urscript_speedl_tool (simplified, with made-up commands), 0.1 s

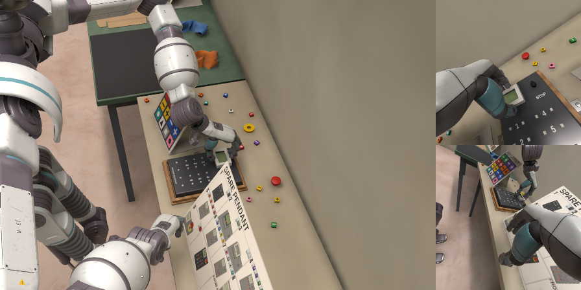R -136 1217 699, 2 100 6, 37 -6 93, 70, tips 21 13 153, 30 103 155, 6 104 155. L 33 1244 1078, 1 100 1, -97 1 -25, 49, tips 22 -22 153, 29 -92 155, 5 -92 154. Base. Camera 2094, 1 74 67, 100 -1 0

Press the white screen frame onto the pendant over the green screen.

right: speedl(in_tool([0.000, 0.000, 0.000, 0.00, 0.00, 0.00]), a=5)
right: rq_move(105)
right: set_thumb([0.000, 0.000, 0.000])
right: set_index([0.000, 0.000, 0.000])
right: set_middle([0.000, 0.000, 0.000])
left: speedl(in_tool([-0.001, -0.008, 0.014, 0.00, 0.00, 0.00]), a=5)
left: rq_move(181)
left: set_thumb([0.000, 0.000, 0.000])
left: set_index([0.000, 0.000, 0.000])
left: set_middle([0.000, 0.000, 0.000])
set_base([0.000, 0.000, 0.00])
